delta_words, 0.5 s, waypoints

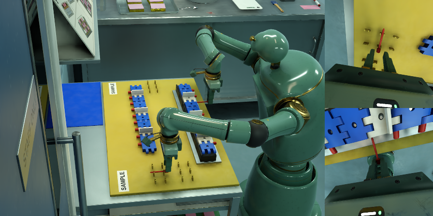R 253 1022 1603, 1 100 -1, -15 1 99, 10. L 56 1028 1161, 0 100 -1, -15 1 99, 25. Base. Camera 1083, 2 56 83, 100 -4 0

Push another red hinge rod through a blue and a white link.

R left 1 tipaway 0 close 10 L down 3 near 1 tipaway 0
